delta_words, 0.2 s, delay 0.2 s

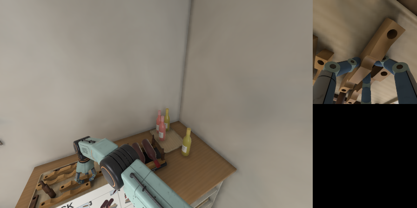R -424 703 419, -16 98 -8, 46 1 -89, 29, tips 0 -18 147, 19 16 148, -20 16 148. Base. Camera 743, 0 44 90, 100 0 0

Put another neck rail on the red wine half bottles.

R right 2 up 26 tipright 1 close 15t500528485i490479492m511479492
